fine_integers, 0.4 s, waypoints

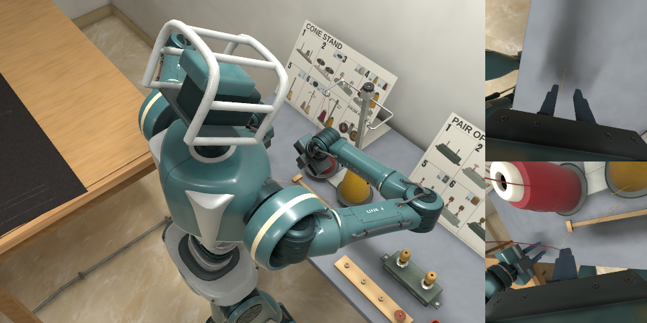R 350 51 144, 2 43 -90, -4 -90 -43, 0. L 317 226 47, 0 -1 -100, 99 14 0, 30. Base. Camera -283 -577 1271, 35 52 -78, 79 -61 -6
34973,5148,14411,-27004,592,-173,0,31688,22563,4685,20556,23666,-132,2982,0,0,0

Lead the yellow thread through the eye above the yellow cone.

34991,5138,14500,-27004,593,-172,3000,31007,22977,2223,19907,24203,-142,2245,11,-36,-1
